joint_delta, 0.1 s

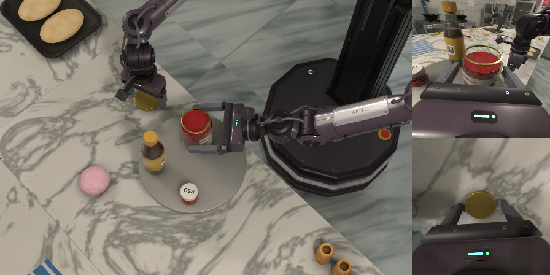R joints 56 10 -12 24 -54 -71 -149, 650 -242 14, 0 0 -100, 34 -94 0, 91. L joints 74 28 -118 77 26 -3 -96, 661 -27 150, 65 -73 -21, -75 -67 0, 102. Torso joints 834. Camera 1130 521 1579, -30 -32 -90, -73 69 -1

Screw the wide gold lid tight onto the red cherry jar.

R500500500500499499500460 L500501500501500500500460
